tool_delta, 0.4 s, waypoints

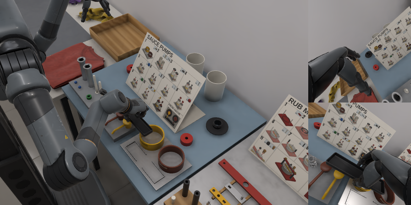R -87 962 804, -9 99 9, 80 2 60, 40, tips 17 18 123, 26 74 125, 6 75 125, -13 42 57. L -263 715 1183, 0 100 0, -87 0 -50, 96, tips 17 13 122, 29 -106 123, 6 -107 125, -18 -107 121. Base. Camera 1967, 0 74 68, 100 0 0

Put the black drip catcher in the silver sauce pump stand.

R425477508500500500485t502524495i499488498m500488497r500499501 L500500500500500500500
